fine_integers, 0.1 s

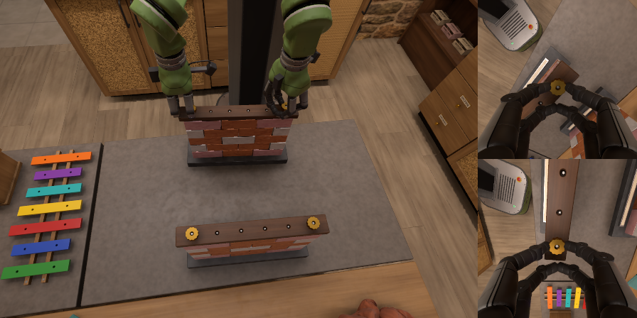R 608 -91 266, 1 0 -100, 93 37 1, 19, tips 18 -17 146, 18 17 146, -18 5 142, -18 -5 142. L 551 156 267, 0 0 -100, 60 80 0, 18, tips 19 18 146, 18 -17 146, -18 -6 142, -18 4 142. Base. Camera 999 124 782, -47 -8 -88, -21 98 2
60841,-9117,26644,17674,25916,62,1859,1812,-1743,14579,1842,1715,14593,-1842,518,14193,-1842,-502,14190,55132,15588,26654,-9992,-29771,-30,1849,1855,1770,14588,1842,-1679,14571,-1842,-566,14212,-1842,445,14172,0,0,0

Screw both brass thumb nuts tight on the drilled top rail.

59975,-9101,26676,23597,20663,29,366,1833,462,13576,1842,-1390,12992,-1842,-1389,13089,-1842,1400,13163,54595,15096,26783,-16080,-26971,-25,342,1855,-430,13588,1842,1426,12969,-1842,1334,13112,-1842,-1457,13070,-15,-6,-1
